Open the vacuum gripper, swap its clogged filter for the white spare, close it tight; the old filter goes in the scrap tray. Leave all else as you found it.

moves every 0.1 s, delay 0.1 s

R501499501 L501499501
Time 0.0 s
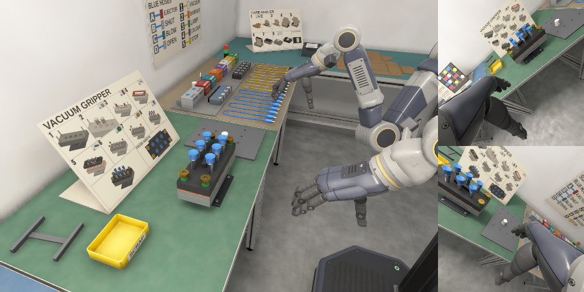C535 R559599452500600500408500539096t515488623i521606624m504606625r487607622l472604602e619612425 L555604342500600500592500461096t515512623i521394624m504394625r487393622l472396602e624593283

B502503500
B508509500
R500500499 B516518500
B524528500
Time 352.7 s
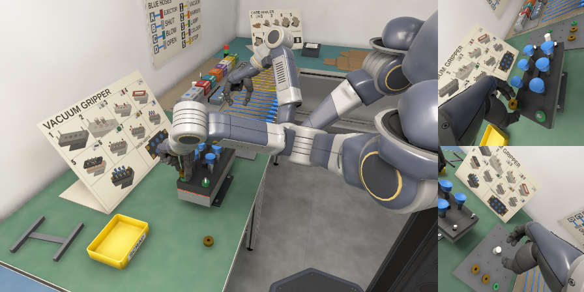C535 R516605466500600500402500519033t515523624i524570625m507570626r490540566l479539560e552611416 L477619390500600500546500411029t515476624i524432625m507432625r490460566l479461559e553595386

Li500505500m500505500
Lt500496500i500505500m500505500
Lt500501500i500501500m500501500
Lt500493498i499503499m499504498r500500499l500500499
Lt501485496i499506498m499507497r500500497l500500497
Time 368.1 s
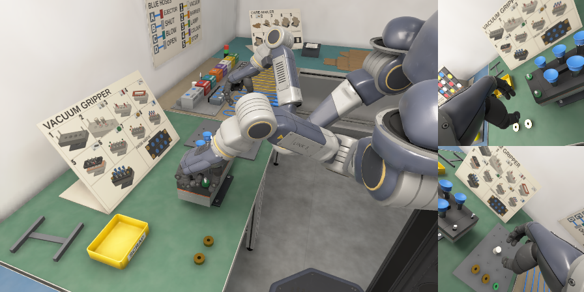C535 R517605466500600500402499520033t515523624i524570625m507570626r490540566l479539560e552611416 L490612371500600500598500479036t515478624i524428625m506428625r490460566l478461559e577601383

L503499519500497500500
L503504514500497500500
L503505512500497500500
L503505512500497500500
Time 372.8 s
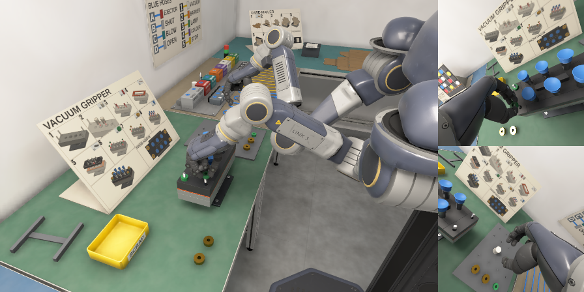C535 R516605466500600500402500519033t515523624i524570625m507570626r490540566l479539560e552611416 L492615385500600499599499487008t514467625i524445625m507443625r490459559l479460554e584602380

L500499493e499498502
L499497488500502501500
L498496486
L498497484500502500500
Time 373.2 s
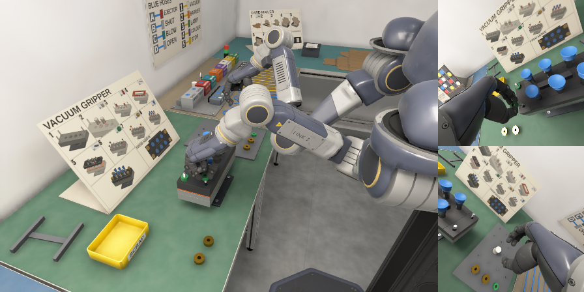C535 R516605466500600500402500519033t515523624i524570625m507570626r490540566l479539560e552611416 L491615382500600499599500486008t514467625i524445625m507443625r490459559l479460554e584601381

L497502480500504500500
L496508474500504500500
L497510472501504500500
L497510471500505500500e486505499
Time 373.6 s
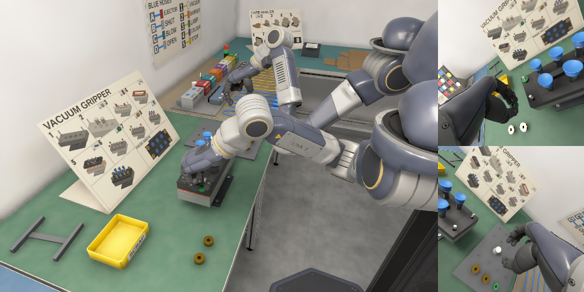C535 R516605466500600500402500519033t515523624i524570625m507570626r490540566l479539560e552611416 L489617373500600499598500481008t514467625i524445625m507443625r490459559l479460554e579603381

L497509472500505500500
L497510472500504500500
L497510472500504500500t501495499i500502500
L497509472500505500500
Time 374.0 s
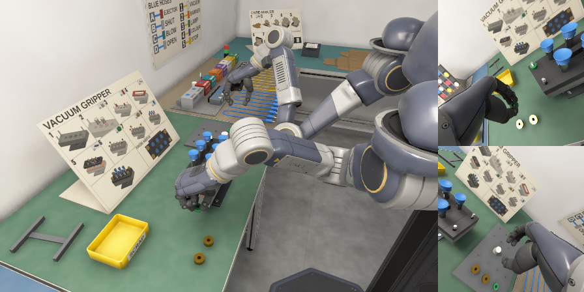C535 R516605466500600500402500519033t515523624i524570625m507570626r490540566l479539560e552611416 L488621360500600500596500474008t514467625i524445625m507443625r490459559l479460554e573606379

L496509472500504500500r500499500
L496510472500504500500i499502499e478505495
L498513477500504500500
L499517482
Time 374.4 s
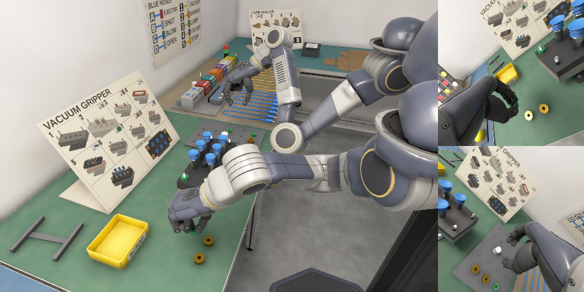C535 R516605466500600500402500520033t515523624i524570625m507570626r490540566l479539560e552611416 L486626348500600500594500467008t515467625i524445626m507443625r490458559l479460554e564609377

L499519484500502500500t501494498i499503499
L499518484500502500500
L499518483500502500500
L499519484500502500500
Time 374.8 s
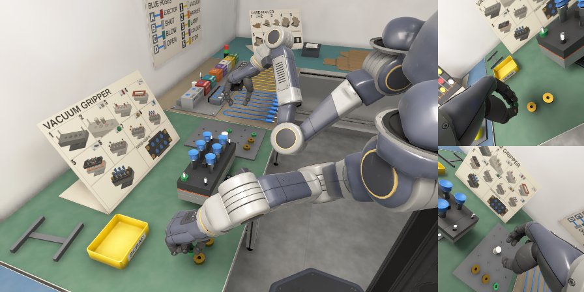C535 R516605466500600500402500519033t515523624i524570625m507570626r490540566l479539560e552611416 L485634341500600500593500464007t515466624i524445626m507443625r490458559l479460554e561614373

L499519484500502500500e494506493
L499517485500502500500
L500514491
L501512497
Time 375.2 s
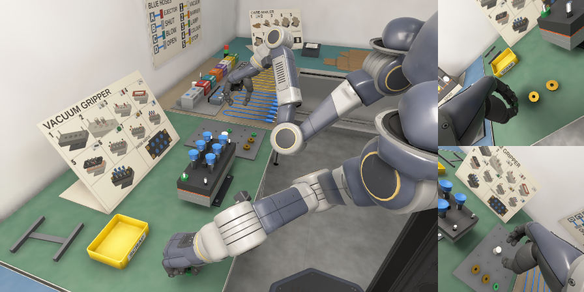C535 R516605466500600500402500519033t515523624i524570625m507570626r490540566l479539560e552611416 L484642335500600500592500461007t515466624i524445626m507443625r490458559l479460554e559617369

L501511499
L501510500
L501506500
hold
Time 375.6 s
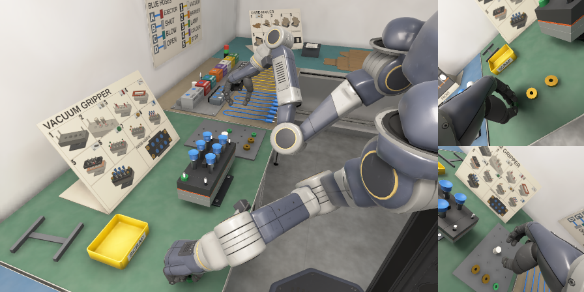C535 R516605466500600500402500519033t515523624i524570625m507570626r490540566l479539560e552611416 L484647335500600500592500461007t515466624i524445626m507443625r490458559l479460554e561618368

hold
L501501499
L501503499
L501503500
L501503500
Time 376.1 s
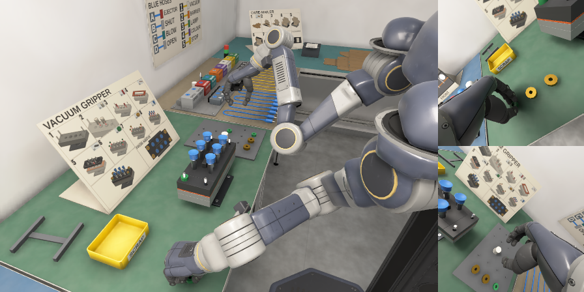C535 R516605466500600500402500519033t515523624i524570625m507570626r490540566l479539560e552611416 L484648334500600500592500461007t515466624i524445626m507443625r490458559l479460554e562618368

L501503500
L501503500
hold
hold
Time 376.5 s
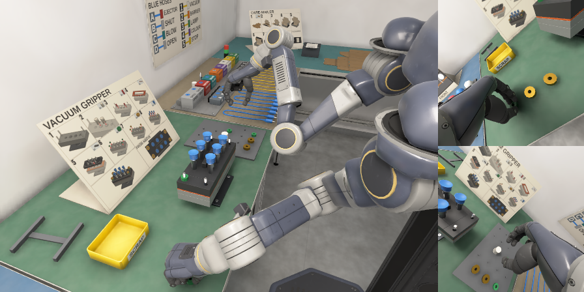C535 R516605466500600500402500519033t515523624i524570625m507570626r490540566l479539560e552611416 L485649335500600500592500461007t515466624i524445626m507443625r490458559l479460554e563618368

hold
Lt500497499i500502499m500502499
Lt500499500i500501500m500501500
Lt500501500i500498500m500498500
Lt500503500i500497500m500497500
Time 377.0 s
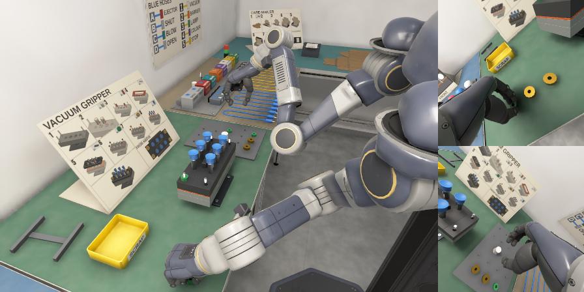C535 R516605466500600500402500519033t515523624i524570625m507570626r490540566l479539560e552611416 L485649334500600500592500461008t515467624i524445626m507443625r490458559l479460554e563618368

Lt500504500i500496500m500496500
Lt500508500i500489500m500492500r500501502l500500501
Lt500508500i500487500m500490500r500502503l500501502
Li500491500r500501505l500502503
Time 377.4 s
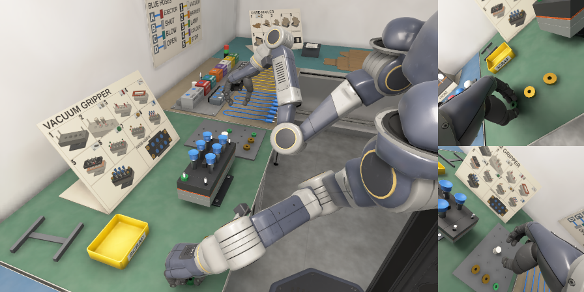C535 R516605466500600500402500519033t515523624i524570625m507570626r490540566l479539560e552611416 L485649334500600499592500461019t514472624i524439626m507437625r490459560l479460554e563618368

Lt501502500
Lr500500502l500500502
Lr500500502
Ll500500502
hold
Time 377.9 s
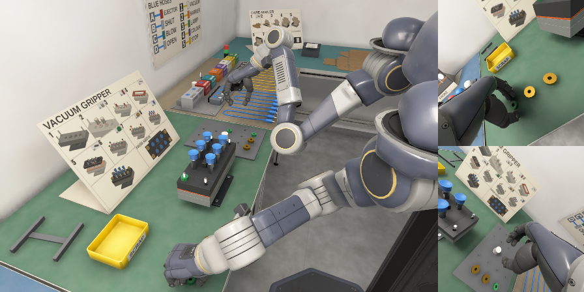C535 R516605466500600500402500519033t515523624i524570625m507570626r490540566l479539560e552611416 L485649334500600500592500461032t515477624i524430626m507430626r490460565l479461558e563618368

Ll500500501
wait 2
L501494499t500499500i500501500m500501500
L501488499
L501486500
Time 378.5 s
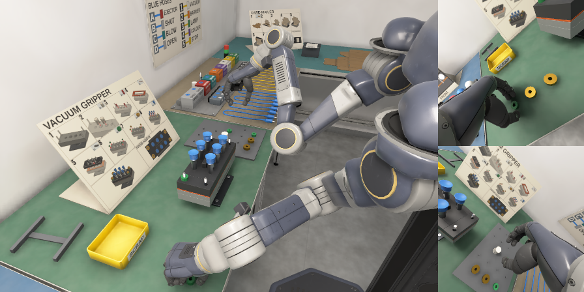C535 R516605466500600500402500519033t515523624i524570625m507570626r490540566l479539560e552611416 L485648334500600499592500461031t515476624i524430626m507430626r490460566l479461559e563618368

L500486501
L500482508
L500477516e497491509
L500475520
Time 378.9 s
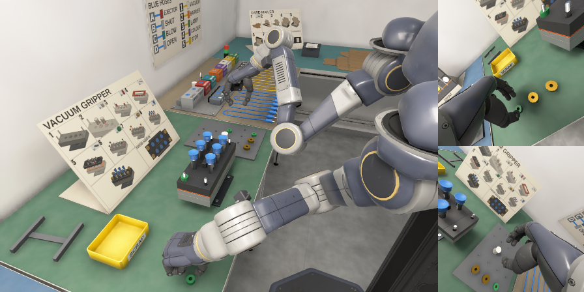C535 R516605466500600500402500519033t515523624i524570625m507570626r490540566l479539560e552611416 L484640337500600499592500461030t515476624i524431626m507431625r490460566l479461559e560617369

L500475520
L500475520
L499475519
L500475519
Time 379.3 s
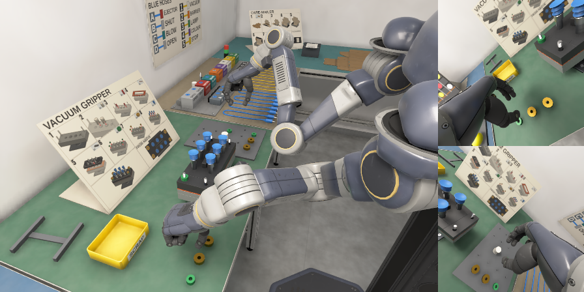C535 R516605466500600500402500519033t515523624i524570625m507570626r490540566l479539560e552611416 L484629346500600499592500461030t515476624i524431626m507431625r490460566l479461559e560613373

L500476520e497486512
L498482524
L495487528
L494489530500499500500
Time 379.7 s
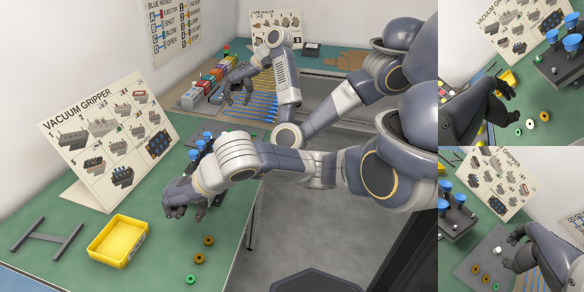C535 R516605466500600500402500519033t515523624i524570625m507570626r490540566l479539560e552611416 L483620356500600499592500461030t515476624i524431626m507431625r490460566l479461559e560608378

L494489530
L495489530500499501500e507489509
L495489530
L494489531501499500500
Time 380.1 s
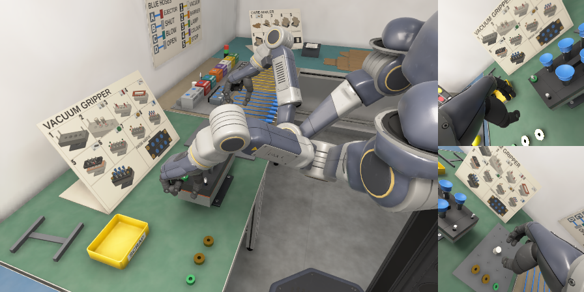C535 R516605466500600500402499519033t515523624i524570625m507570626r490540566l479539560e552611416 L480615370500600499593500463030t515476624i524431626m507431625r490460566l479461559e563604382

L494490529
L497495523500499500500
L499501517
L500504515500499501500
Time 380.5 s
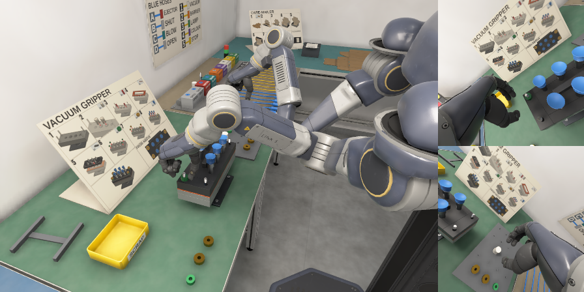C535 R516605466500600500402500519033t515523624i524570625m507570626r490540566l479539560e552611416 L478613382501600499593499464030t515476624i524431626m507431625r490460566l479461559e564600384

L500504515
L500503515501499500500
L499503513e504497501
L500502507
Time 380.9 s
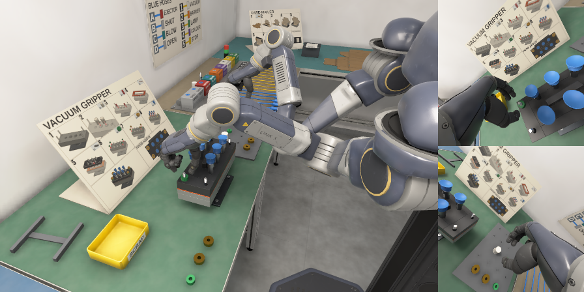C535 R516605466500600500402500520033t515523624i524570625m507570626r490540566l479539560e552611416 L477614389500600500594500466030t515476624i524431626m507431625r490460566l479461559e567601384

hold
L501500499
hold
hold
L500505499
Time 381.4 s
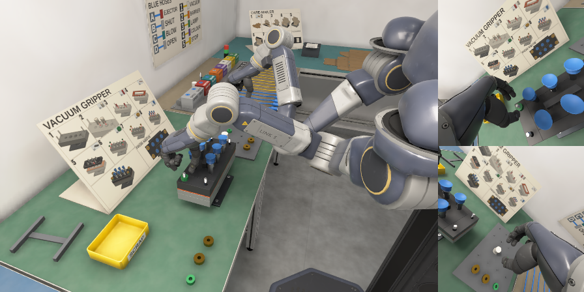C535 R516605466500600500402500519033t515523624i524570625m507570626r490540566l479539560e552611416 L477615390500600500594500466030t515476624i524431626m507431625r490460566l479461559e568600384

L500510499
L501512499
L501512499
L501509499
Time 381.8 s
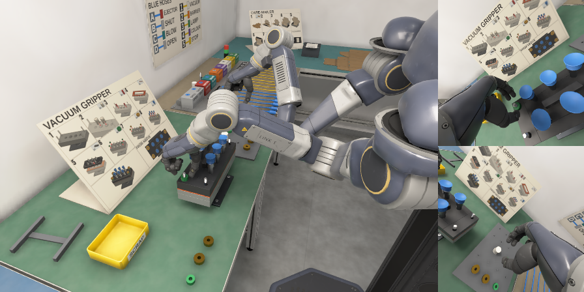C535 R516605466500600500402500519033t515523624i524570625m507570626r490540566l479539560e552611416 L477619390500600500594500465030t515476624i524431626m507431625r490460566l479461559e568602382

L500505499
L500504499
L501504499
hold
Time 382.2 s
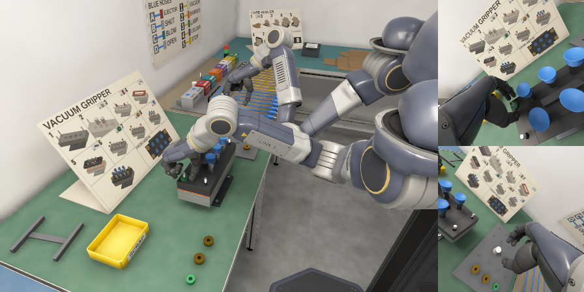C535 R516605466500600500402499519033t515523624i524570625m507570626r490540566l479539560e552611416 L477622390500600500594500466030t515476624i524431626m507431625r490460566l479461559e569604381

hold
Lt500496500i500506500m500505500
hold
Lt500495500i500507500m500506500
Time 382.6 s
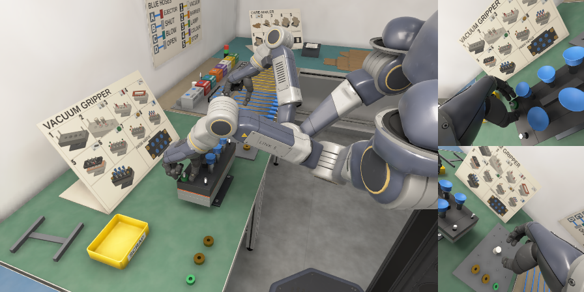C535 R516605466500600500402499519033t515523624i524570625m507570626r490540566l479539560e552611416 L477622390500600500594500466026t515474624i524434626m507433626r490460566l479461559e569605381

Lt500496500i500507500m500506500
Lt500496500i500507500m500506500
Lt500496500i499501499m500506500
Lt499500500m500506500
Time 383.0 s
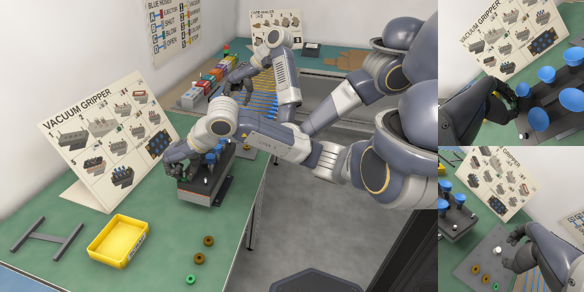C535 R516605466500600500402500519033t515523624i524570625m507570626r490540566l479539560e552611416 L477622390500600500594500466013t515470624i524442626m507441626r490460566l479461559e569605381

Lt500499499i500503499m499501499
Lt500494498i500506499m499502498r500500499l500499499
Lt501492498i499507499m499502498r500500497l501500497
L501497499t500495499i499504499m500501499l501500497
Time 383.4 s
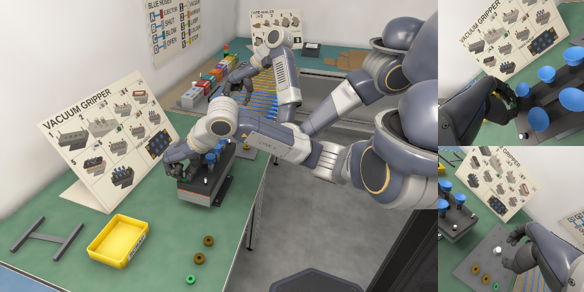C535 R516605466500600500402500519033t515523624i524570625m507570626r490540566l479539560e552611416 L477622390500600500594500466010t515468624i524443625m506444625r490460565l479461559e569605381

L501493499t501496499r500500497
L500491499r500500497l500499498
L500491499
L501491499
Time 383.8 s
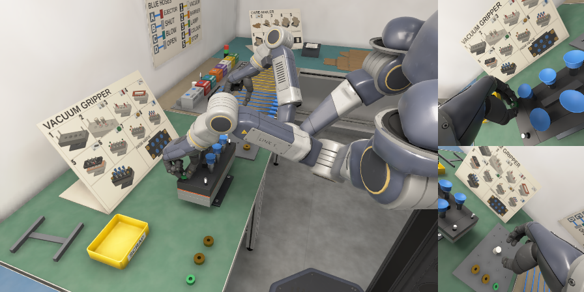C535 R516605466500600500402500519033t515523624i524570625m507570626r490540566l479539560e552611416 L477620390500600500594500466009t515468624i524443625m506443624r491460561l479460555e569604382

L501491499r499499499
L501491499
L500492499e498493505
L500495499
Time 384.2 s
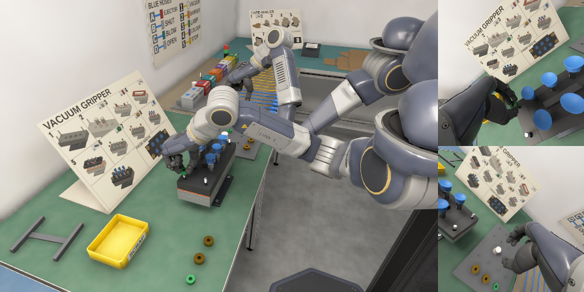C535 R516605466500600500402500519033t515523624i524570625m507570626r490540566l479539560e552611416 L477616390500600500594500466009t515468624i524443625m506443624r490459560l479460555e568602383

L501498499
hold
hold
L500498494t501497499m500501500
L500497488
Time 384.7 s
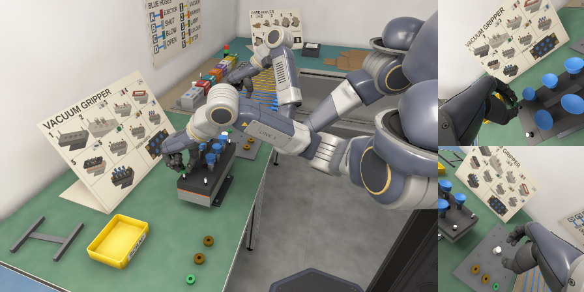C535 R516605466500600500402500519033t515523624i524570625m507570626r490540566l479539560e552611416 L477615390500600500594500466009t515468624i524443625m506443624r490459560l479460555e568600384

L500496486
L499498485t501497500
L500501480
L502505474500501500500
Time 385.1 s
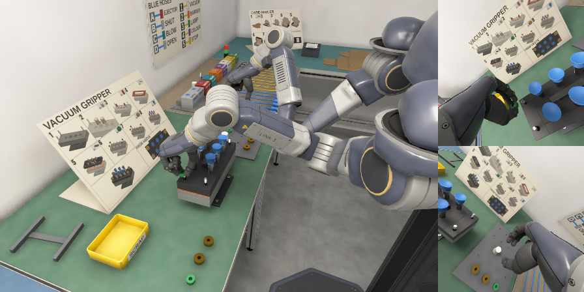C535 R516605466500600500402499519033t515523624i524570625m507570626r490540566l479539560e552611416 L476614385500600500594500466010t515468624i524444625m506444624r490459560l479460555e565601384

L503507471
L503507471500501500500e494505497
L503507471
L503506471
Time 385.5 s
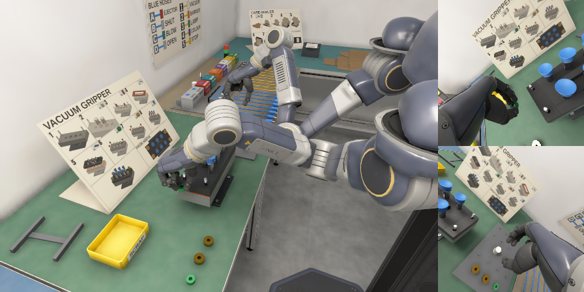C535 R516605466500600500402500519033t515523624i524570625m507570626r490540566l479539560e552611416 L477617373500600500593500464010t515468624i524444625m506444625r490459560l479460555e563603382

L503506471500501500500
L503507471
L503507471500501500500
L503506471e487503495
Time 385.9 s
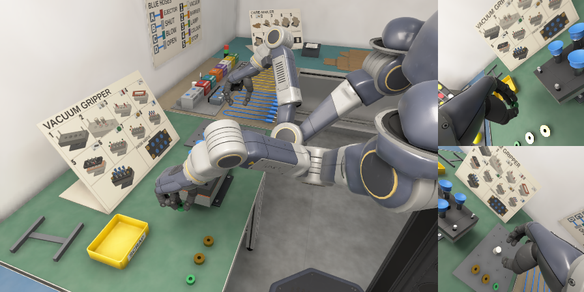C535 R516605466500600500402500519033t515523624i524570625m507570626r490540566l479539560e552611416 L478620360500600500593500463010t515468624i524444625m506444625r490459560l479460555e559607379

L503506471500501500500
L503507471
L503507471500501499500
L502507472
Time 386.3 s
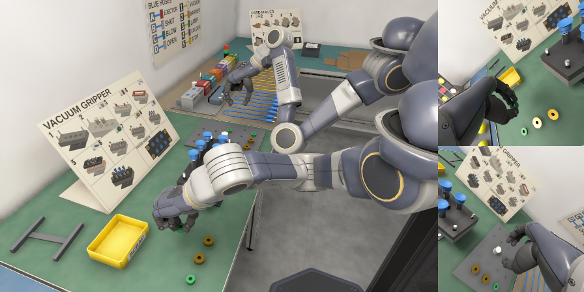C535 R516605466500600500402500519033t515523624i524570625m507570626r490540566l479539560e552611416 L479623348500600500592500462010t515468624i524444625m506444625r490459560l479460555e553609376

L501512475e489505492
L501517478
L501518479
L502518480
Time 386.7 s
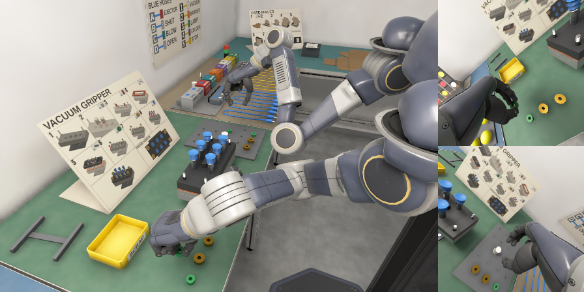C535 R516605466500600500402500519033t515523624i524570625m507570626r490540566l479539560e552611416 L480629337501600500592500461010t515468624i524444625m506444625r490459560l479460555e548611372

L501518480e496507492
L501518479499500501500
L501519479
L501518481
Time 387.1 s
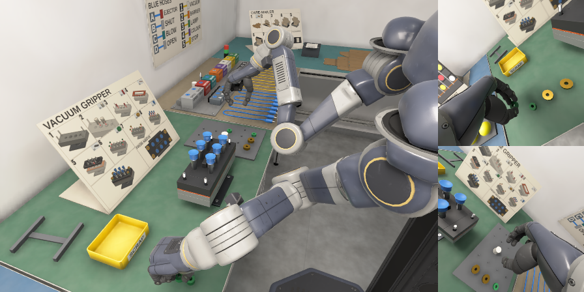C535 R516605466500600500402500519033t515523624i524570625m507570626r490540566l479539560e552611416 L480637327500600500592500461010t515468624i524444625m506444625r490459560l479460555e546615368

L501515488
L500511496e500501499
L501510500
L501509501
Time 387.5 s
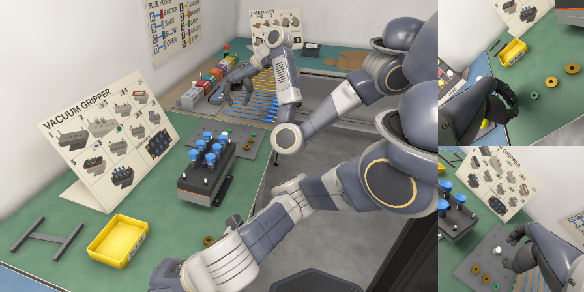C535 R516605466500600500402499519033t515523624i524570625m507570626r490540566l479539560e552611416 L480644322500600499592500461010t515468624i524444625m506444625r490459560l479460555e546617365

L501505500
hold
L501500499
Lt502496499i500502500m500500501
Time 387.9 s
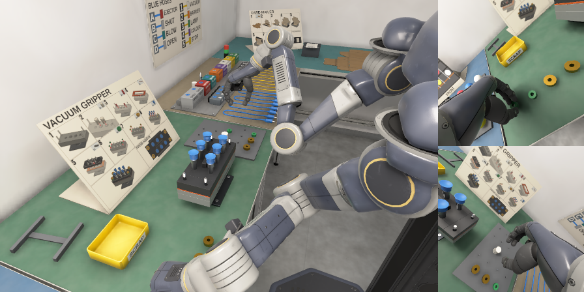C535 R516605466500600500402500519033t515523624i524570625m507570626r490540566l479539560e552611416 L480647322500600499592500461010t515468624i524444625m506444625r490459560l479460555e548618365

hold
L501501500t501495499i499503499m500501500
L501503500
L501504500i499505499m500502499
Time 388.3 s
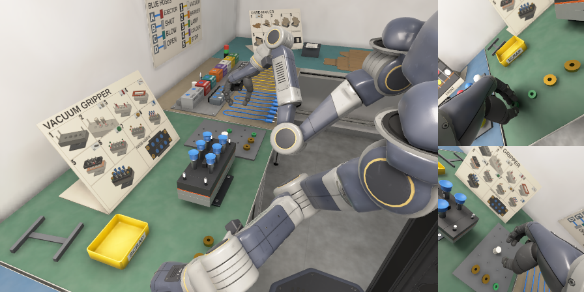C535 R516605466500600500402500519033t515523624i524570625m507570626r490540566l479539560e552611416 L480647322500600499592500461009t515468624i524443626m506443625r490459560l479460555e548618365

L502504500501501500500
L502504500
L501504500500500500500t501494498
L501502500
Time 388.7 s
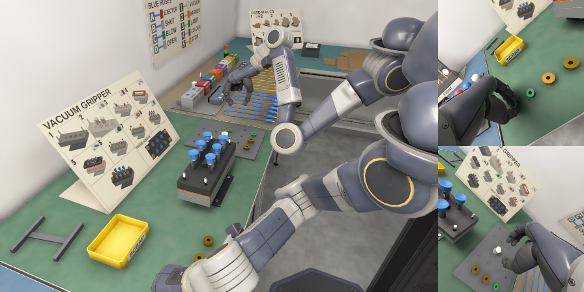C535 R516605466500600500402500519033t515523624i524570625m507570626r490540566l479539560e552611416 L480649322500600500592500461009t515468624i524444626m506444625r490459560l479460555e548618365

hold
Lm500502499r500499499
Lt500494499m500503499l500499499
Lt500495499m500502499
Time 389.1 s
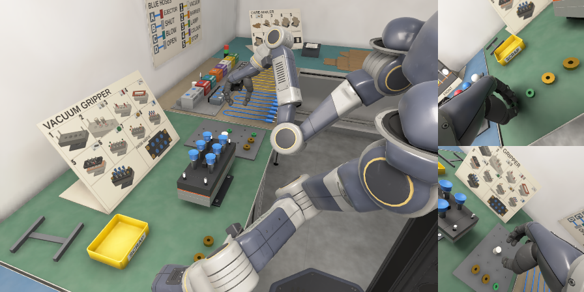C535 R516605466500600500402500519033t515523624i524570625m507570626r490540566l479539560e552611416 L480650322500600500592500461008t516467624i524445626m506443625r490459560l479460555e549618365

Lt500498500i500501500m500501500l500501500
Lt500500499i500499500m500499500r500501501l500501501
Lt500502500i500497500m500498500
Lt500503500i500496500m500497500
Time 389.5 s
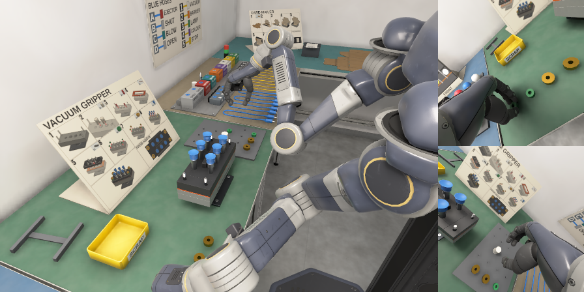C535 R516605466500600500402500519033t515523624i524570625m507570626r490540566l479539560e552611416 L480650322500600500592500461010t516468624i524445626m506442626r490459560l478460555e549618365

Lt500504500i500495500m500496500
Lt500509500i501483500m500489500r500500502l500500502
Lt500508500i501482499l501501502
Li499483499m500493500r500500502l501501503
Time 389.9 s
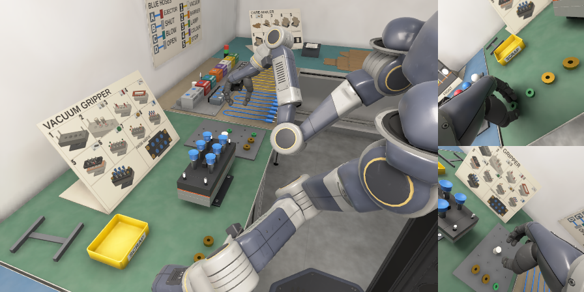C535 R516605466500600500402500519033t515523624i524570625m507570626r490540566l479539560e552611416 L480650322500600500592500461026t515475624i524434625m506434625r490459562l478460556e549618365

Lt500501500i499494499m500497500r500500502l500500502
Lt500499500i500503500m500497500r500500502l500500502
Lt500497500i500499501m500499500r500500503l500500502
Lt500493500i500499501m500502500r500500501l501500500
